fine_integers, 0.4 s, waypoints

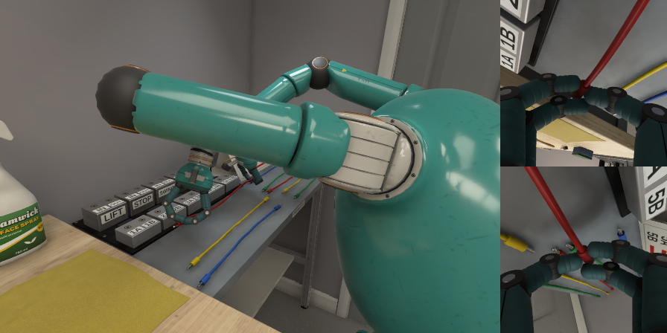R 503 -39 903, 13 -49 -86, 94 -21 27, 1, tips 0 -10 130, 12 12 132, -12 4 128. L 412 306 908, -13 47 -87, -71 -66 -25, 0, tips 0 9 129, 12 -11 132, -12 -1 126. Base. Camera -102 622 1262, 65 -69 -33, -72 -69 3
50314,-3946,90258,21074,15721,-2679,77,0,-993,12964,1151,1163,13190,-1152,424,12838,41243,30642,90806,-25150,10028,4313,0,0,915,12915,1152,-1089,13155,-1151,-147,12608,0,0,0

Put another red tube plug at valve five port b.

51082,-4084,91041,22899,14060,-748,0,0,203,12064,1151,-537,12183,-1152,441,12843,43991,29124,97788,-27424,9680,1531,0,0,-31,12215,1151,297,12351,-1151,-177,12662,15,-11,1
